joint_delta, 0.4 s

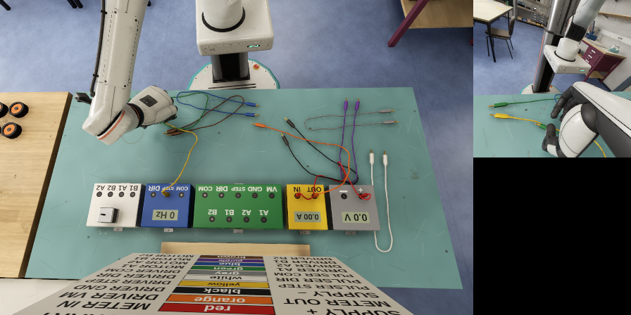R joints 25 39 82 -44 117 161, 477 -261 52, -12 -24 -96, -78 62 -5, 5, tips 25 48 154, 25 85 157, 9 62 105, -14 57 94, -30 55 84. Torso joints 495. Base. Camera 896 23 774, -32 -2 -95, 7 100 -5

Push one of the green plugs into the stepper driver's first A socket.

R496550482482508503499t500500501i500500500m500500500l501500500 B500500500
